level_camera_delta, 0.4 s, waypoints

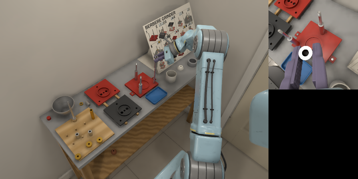R 116 708 861, -82 57 3, 4 0 100, 16. Base. Camera 1705, 0 74 67, 100 0 0

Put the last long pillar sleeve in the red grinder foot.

R500571500500500499484 B500500500
